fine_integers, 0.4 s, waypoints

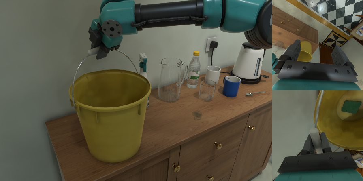R 836 -415 376, 46 -29 -84, -71 44 -55, 23. L 447 -36 564, 0 0 -100, 49 87 0, 94. Camera 581 243 621, 17 -85 -49, -98 -19 -1
83593,-41461,37599,-13510,24213,-7250,2255,44732,-3632,56416,7993,30376,1,9400

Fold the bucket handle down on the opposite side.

84000,-41678,37478,-13513,24201,-7273,2241,44735,-3630,56414,7994,30380,-2,9400
